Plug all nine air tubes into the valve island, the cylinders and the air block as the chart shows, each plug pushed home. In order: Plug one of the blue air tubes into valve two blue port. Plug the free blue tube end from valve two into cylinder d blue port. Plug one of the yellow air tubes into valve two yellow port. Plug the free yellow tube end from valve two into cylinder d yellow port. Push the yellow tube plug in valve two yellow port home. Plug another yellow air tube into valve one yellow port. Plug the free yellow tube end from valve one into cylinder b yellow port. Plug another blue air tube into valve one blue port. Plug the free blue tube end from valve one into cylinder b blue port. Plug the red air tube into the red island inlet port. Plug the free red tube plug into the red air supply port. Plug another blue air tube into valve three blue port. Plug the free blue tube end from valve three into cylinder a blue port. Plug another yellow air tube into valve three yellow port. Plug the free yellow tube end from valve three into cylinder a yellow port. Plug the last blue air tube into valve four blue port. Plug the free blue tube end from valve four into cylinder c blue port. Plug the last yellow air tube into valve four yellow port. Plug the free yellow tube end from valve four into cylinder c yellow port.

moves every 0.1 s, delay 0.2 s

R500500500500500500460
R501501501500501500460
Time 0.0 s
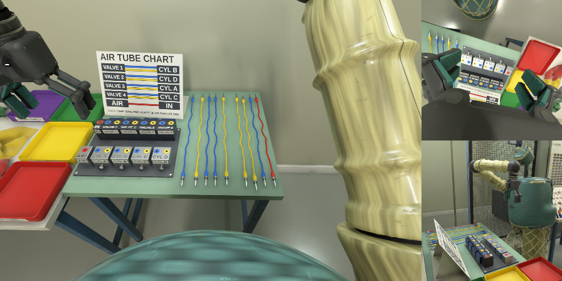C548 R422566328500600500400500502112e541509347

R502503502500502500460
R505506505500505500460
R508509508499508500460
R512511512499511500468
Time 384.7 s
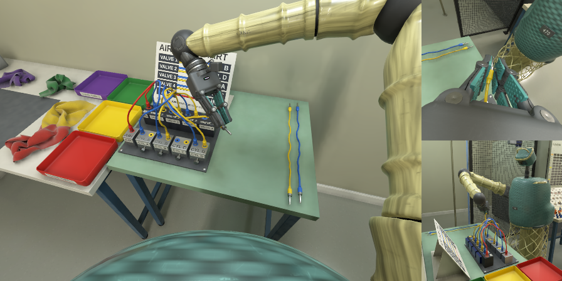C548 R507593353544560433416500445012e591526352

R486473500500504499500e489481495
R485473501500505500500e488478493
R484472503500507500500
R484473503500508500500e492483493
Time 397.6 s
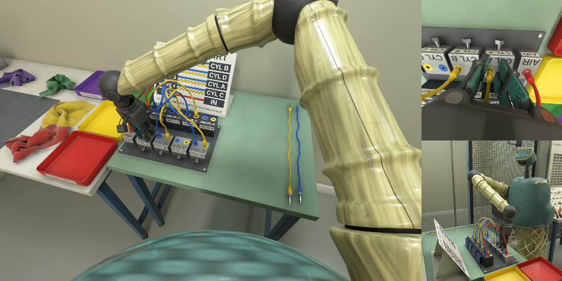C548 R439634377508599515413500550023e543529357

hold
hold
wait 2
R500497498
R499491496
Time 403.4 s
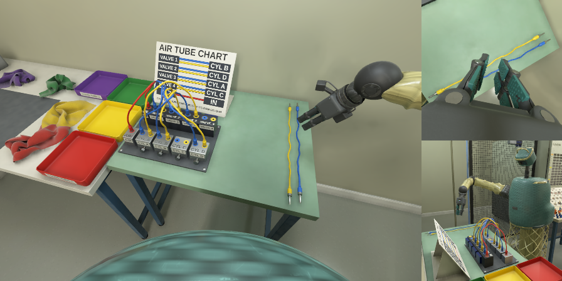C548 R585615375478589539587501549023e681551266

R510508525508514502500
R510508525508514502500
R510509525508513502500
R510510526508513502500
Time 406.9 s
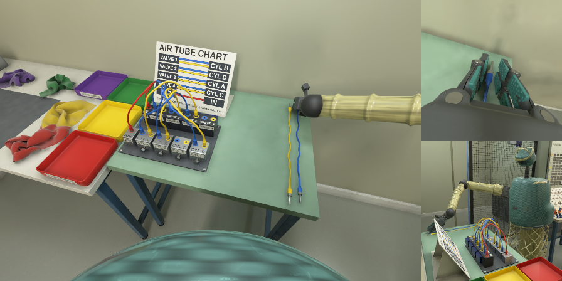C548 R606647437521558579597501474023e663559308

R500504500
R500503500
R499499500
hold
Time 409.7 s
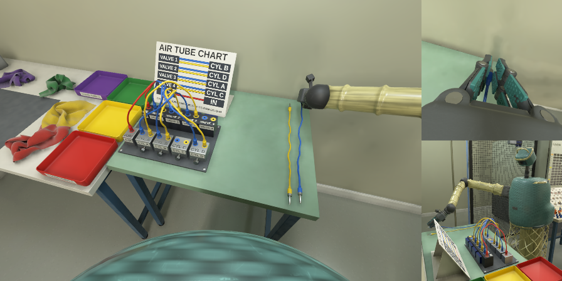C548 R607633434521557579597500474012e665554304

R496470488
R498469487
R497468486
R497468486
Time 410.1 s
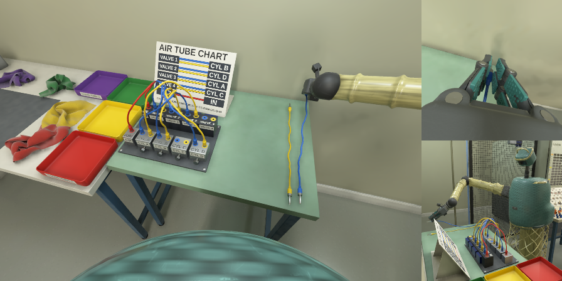C548 R606620430521557579597500474012e667549298

R496470485
R496471484
R496471484
R496471484
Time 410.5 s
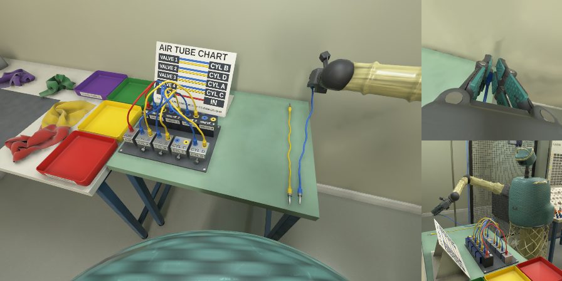C548 R604606423521557579597500474012e670545291

R495471484
R493472484499500500500
R493472484
R493472483499500500500
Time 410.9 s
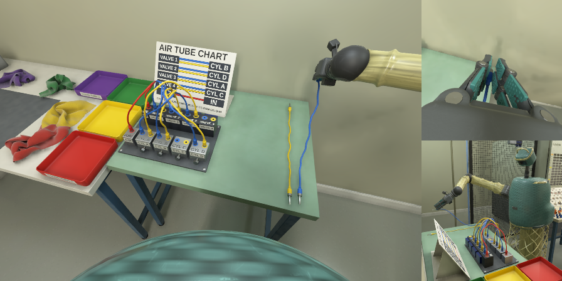C548 R603594416521557579597500474012e672542285

R493472482498500500500
R493472481
R493472480498500500500
R494472479498500501500
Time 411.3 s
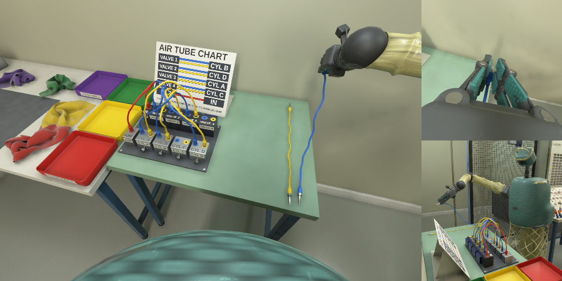C548 R600582408521559578597500475012e673539280

R495473479498500501500e503498489
R495473480498500500500
R493475480498500500500
R492475479498500501500
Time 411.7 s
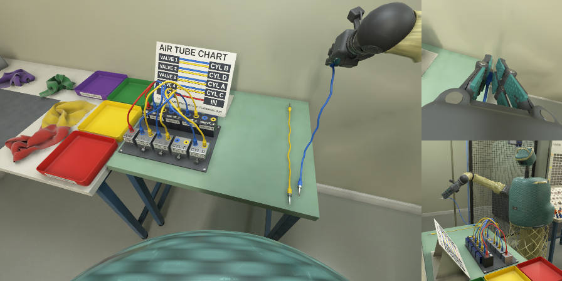C548 R598570399520561577597500475012e675537274

R492474479498500501500
R493474479497500500500
R494474479497501500500
R493472479
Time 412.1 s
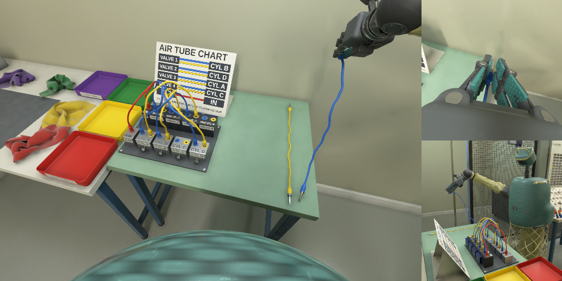C548 R595559389519563575597500475012e675535270

R494473480498500501500
R495474480497500501500
R495474481
R493475481497500500500
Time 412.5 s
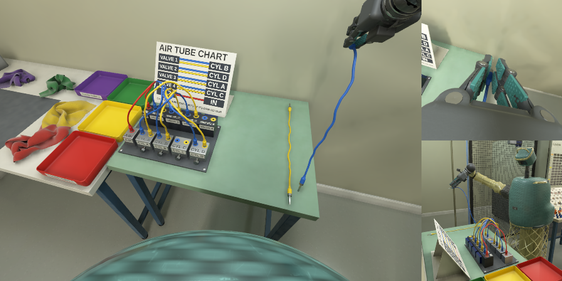C548 R592548380519566573597500475012e675531266

R493474481497500500500
R492473480497500501500
R492473481497500501500
R493473481497500501500e496490499
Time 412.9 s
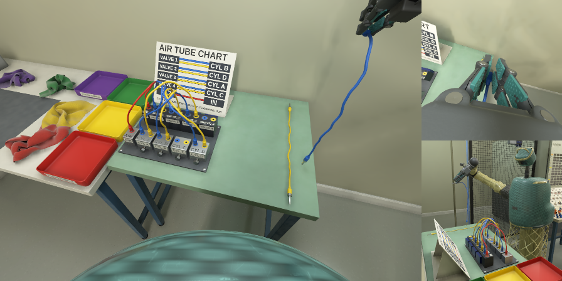C548 R590537371518568571597500475012e674527263

R492474480497501501500e497496505
R492475481497501500500
R492476484496500500500
R488476488495500501500e491484505
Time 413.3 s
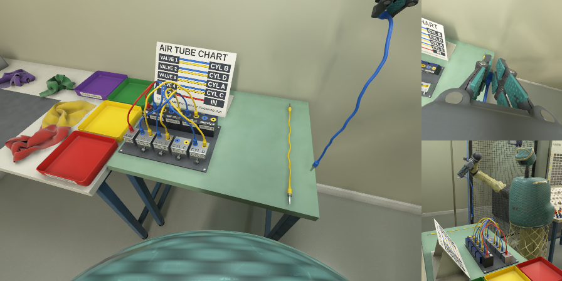C548 R587525362518571568597500474012e673523263

R480483497496501501500
R472491507497501501500
R468495510498501500500
R468496510499501500500
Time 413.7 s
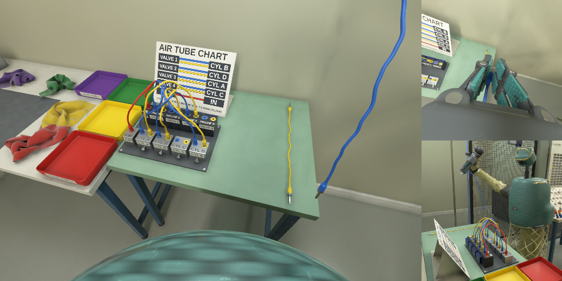C548 R580516359517576563597500474012e668516265

R468498509500501501500
R467500510500502501500
R467504511500502500500
R468507511500502500500
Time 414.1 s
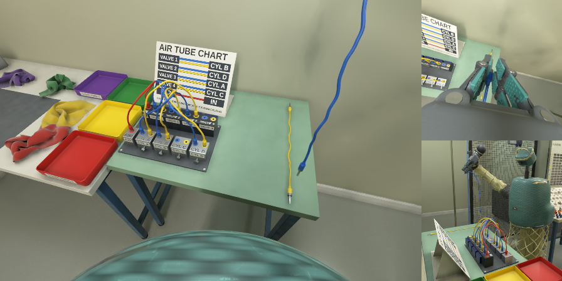C548 R566515364518577562596500472012e659504273

R472510509500502500500e481487520
R477511508500502500500
R481510507500502500500
R483507505
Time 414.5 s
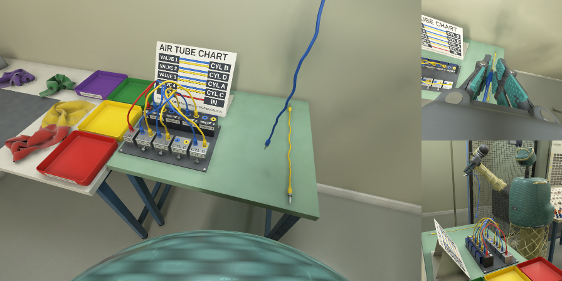C548 R553519368521577561595499468012e649496282

R488504503500501501500
R494502502
R498501501
hold
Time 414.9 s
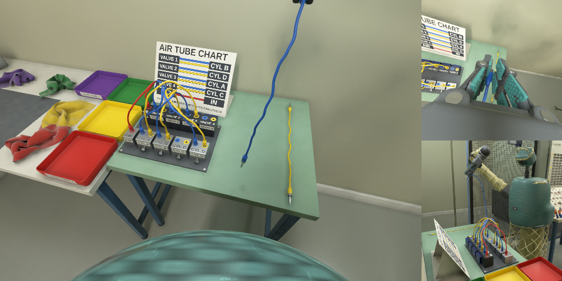C548 R547522370522577560594500466012e644492286

hold
hold
hold
hold
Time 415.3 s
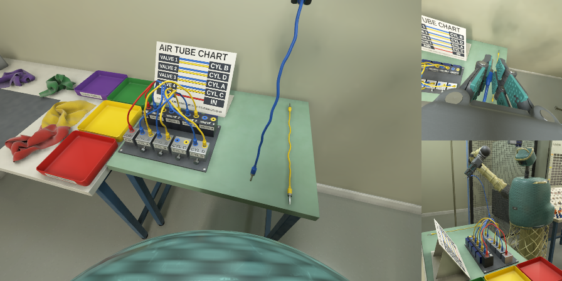C548 R547522370522577560594500466012e643492287

hold
hold
hold
hold
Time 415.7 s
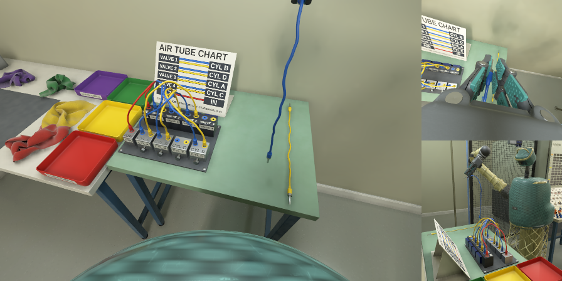C548 R547522370522577560594500466012e643492287

hold
hold
hold
hold
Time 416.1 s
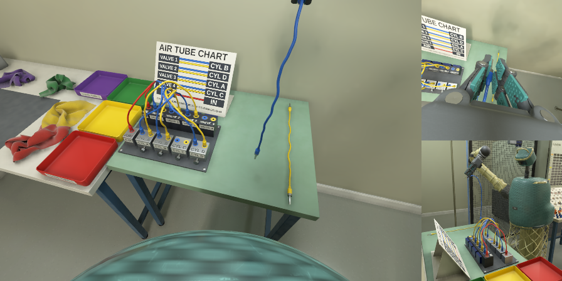C548 R547522370522577560594500466012e643492287

hold
hold
hold
hold
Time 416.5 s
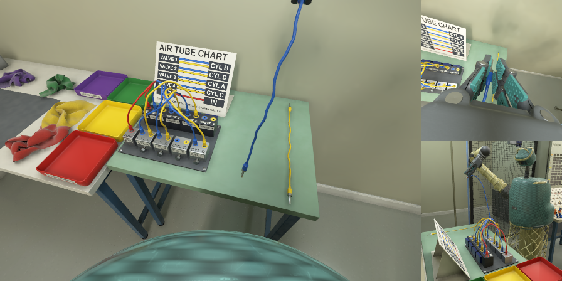C548 R547522370522577560594500466012e643492287

hold
hold
hold
hold
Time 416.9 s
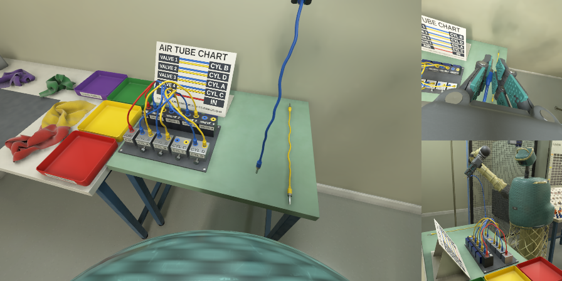C548 R547522370522577560594500466012e643492287

hold
hold
hold
hold
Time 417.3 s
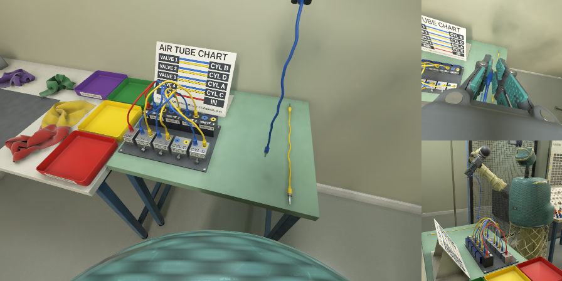C548 R547522370522577560594500466012e643492287

hold
hold
hold
hold
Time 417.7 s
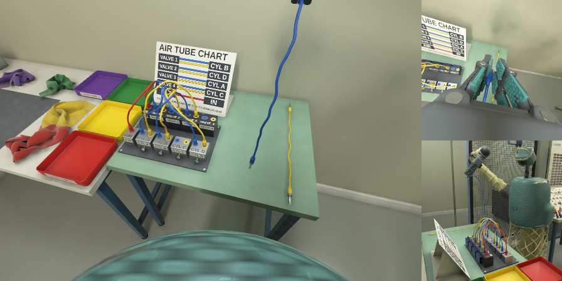C548 R547522370522577560594500466012e643492287

hold
hold
hold
hold
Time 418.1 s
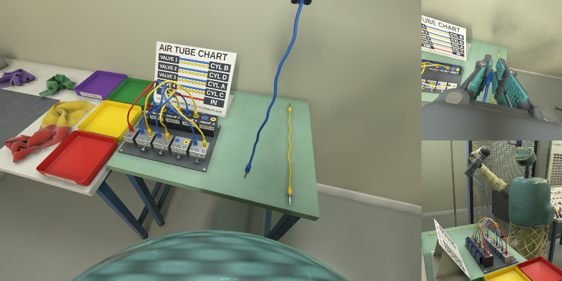C548 R547522370522577560594500466012e643492287

hold
hold
hold
hold
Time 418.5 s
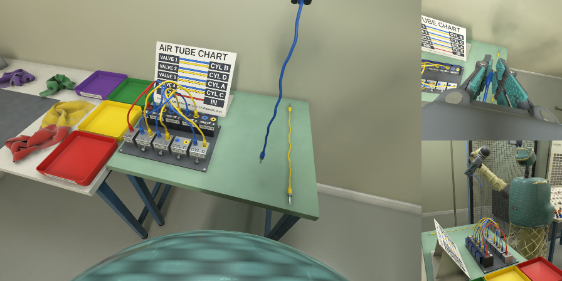C548 R547522370522577560594500466012e643492287

hold
hold
hold
hold
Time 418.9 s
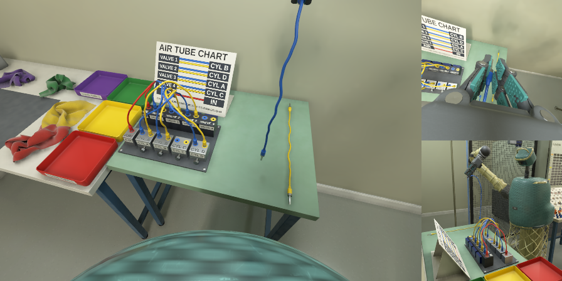C548 R547522370522577560594500466012e643492287

hold
hold
hold
hold
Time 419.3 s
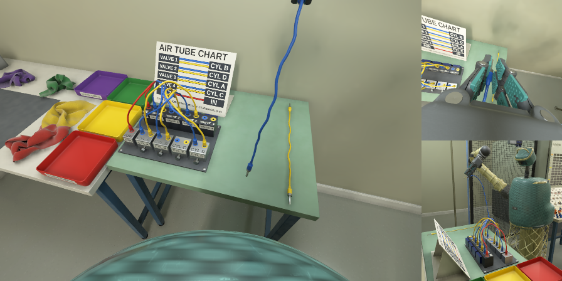C548 R547522370522577560594500466012e643492287

hold
hold
hold
hold
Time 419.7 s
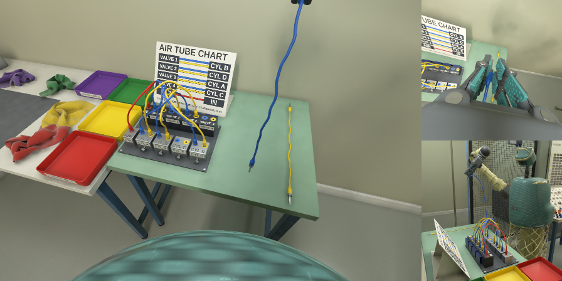C548 R547522370522577560594500466012e643492287

hold
hold
hold
hold
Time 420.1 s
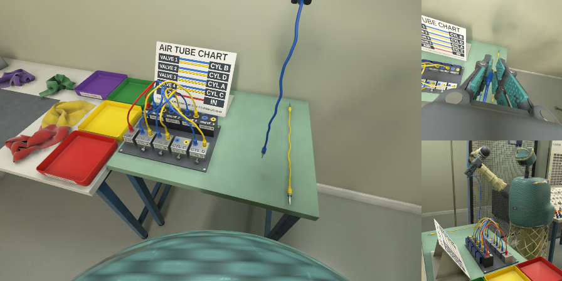C548 R547522370522577560594500466012e643492287

hold
hold
hold
hold
